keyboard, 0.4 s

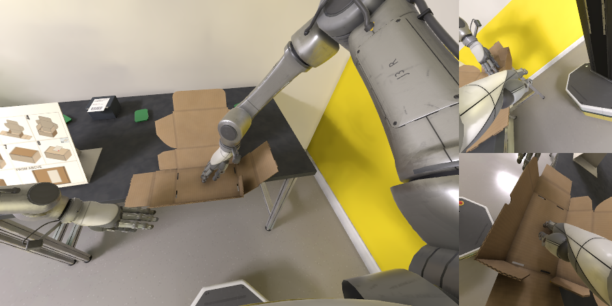R 8 558 382, 45 89 -4, -89 45 10, 41, tips 30 104 101, 29 155 104, 5 168 108, -19 157 105. L -348 610 206, 8 100 1, -99 8 -13, 40, tips 30 -105 101, 29 -155 104, 4 -166 110, -19 -156 106. Base. Camera 1450, 0 74 67, 100 0 0

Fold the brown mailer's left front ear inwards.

R> x15 middle 0 -2 2 L> d10 r9 w37 x1
